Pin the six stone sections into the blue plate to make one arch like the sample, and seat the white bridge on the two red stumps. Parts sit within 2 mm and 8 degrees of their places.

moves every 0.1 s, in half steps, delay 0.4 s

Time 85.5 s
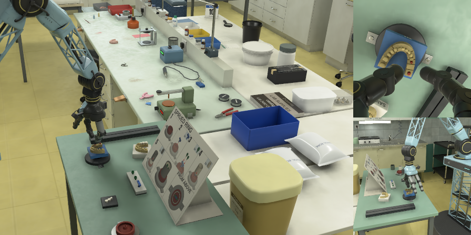C528 R415755677498600506434494575022t500476676i530615665m500522679r470615664e377590621

Rt500492503m500508502r500503497
Rt500473507m500529505r500503497
Rt500447505m500547504r500503497
Rt500440498m500558497r500503497
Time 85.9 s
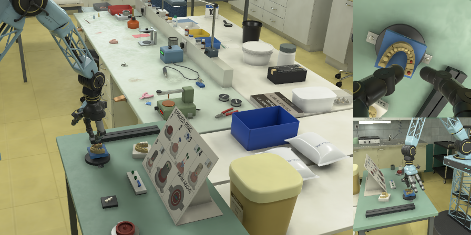C528 R415755677498600506434494575022t500476676i530624657m500522679r470621660e377590621

Rt500456494m500543494r500503497
Rt500477494
Rt500487495r500503497
Rt500492497m500503499r500503497
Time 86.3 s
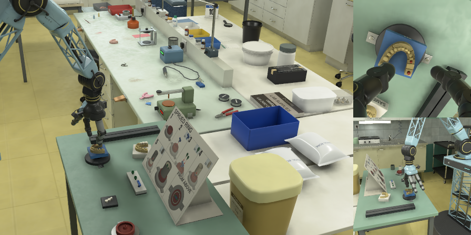C528 R415755678498600506434494575070t500454682i530624657m500547684r470619662e377590621

R501500499t500497499m500499500r500508493
R505498487t500503500m500495500
R509498472t500508500m500492500
R515498449497500500500t500510500m500490500
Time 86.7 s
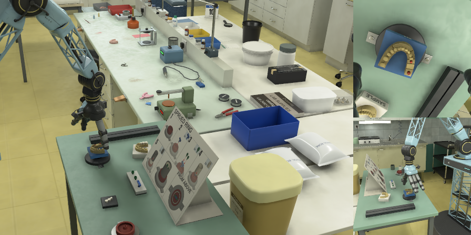C528 R415755678498600506434494575152t500411677i530624657m500589678r470617664e377590621

R520498431t500510499m500490499
R523498423t500509499m500489499
R525500416499500499500t500507500m500490500
R526500414t500507500m500490500
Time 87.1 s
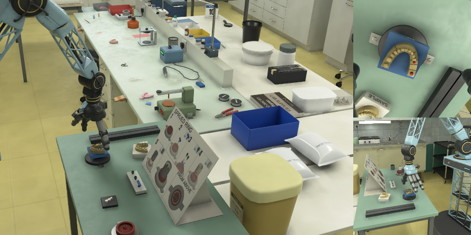C528 R415754675498600506434494575149t500412677i530624657m500584678r470621660e377590620

R525500416t500507500m500489501
R525500416t500507499m500488500
R525500416497500500500t500508499m500488500
R525500416t500508500m500489500
